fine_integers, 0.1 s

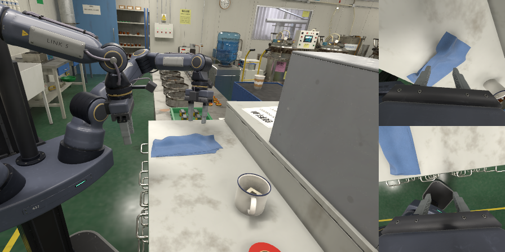R 334 154 145, 8 8 -99, 67 -74 -1, 55. L 373 474 102, 14 -21 -97, 99 -4 15, 55. Camera 790 -213 456, -50 75 -43, 82 57 6
33437,15403,14468,-28784,-11147,-1572,5509,37306,47449,10247,21008,19823,-677,5518

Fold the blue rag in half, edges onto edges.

32765,21455,13484,-28165,-12206,-2037,5509,39523,48148,10059,23974,18158,183,5518
